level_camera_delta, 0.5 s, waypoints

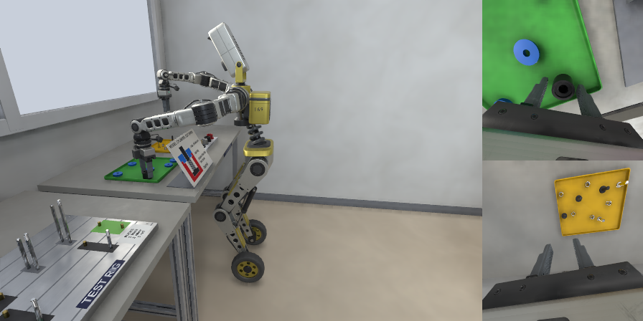R -472 236 1593, 0 100 0, -5 0 -100, 40. L -408 421 999, 0 100 0, 69 0 -72, 56. Base. Camera 449, 0 34 94, 100 0 0

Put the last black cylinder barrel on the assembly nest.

R500500500 L500500500500500500488
